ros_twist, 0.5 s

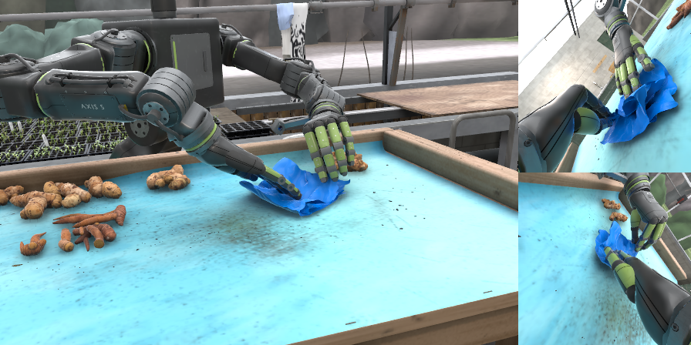R 473 -407 895, 5 -7 -100, 49 87 -3, 29, tips 56 104 74, 27 142 99, 4 154 101, -17 143 101, -40 123 85. L 580 -289 938, 43 -53 -73, -7 79 -61, 0, tips 14 -39 125, 21 -51 126, 4 -48 126, -12 -47 121, -28 -49 109. Camera 843 -971 1181, -48 82 -31, 87 49 -5

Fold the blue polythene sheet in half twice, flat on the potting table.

right_twist: {linear: {x: -0.002, y: 0.000, z: -0.019}, angular: {x: 0.00, y: 0.00, z: 0.00}}
right_gripper: {position: 0.029}
right_thumb: {thumb_x: 0.000, thumb_y: 0.000, thumb_z: 0.000}
right_index: {index_x: 0.000, index_y: 0.000, index_z: 0.000}
right_middle: {middle_x: 0.000, middle_y: 0.000, middle_z: 0.000}
right_ring: {ring_x: 0.000, ring_y: 0.000, ring_z: 0.000}
right_little: {little_x: 0.000, little_y: 0.000, little_z: 0.000}
left_twist: {linear: {x: 0.001, y: 0.000, z: -0.011}, angular: {x: 0.00, y: 0.00, z: 0.00}}
left_gripper: {position: 0.000}
left_thumb: {thumb_x: 0.000, thumb_y: 0.000, thumb_z: 0.000}
left_index: {index_x: 0.000, index_y: 0.000, index_z: 0.000}
left_middle: {middle_x: 0.000, middle_y: 0.000, middle_z: 0.000}
left_ring: {ring_x: 0.000, ring_y: 0.000, ring_z: 0.000}
left_little: {little_x: 0.000, little_y: 0.000, little_z: 0.000}
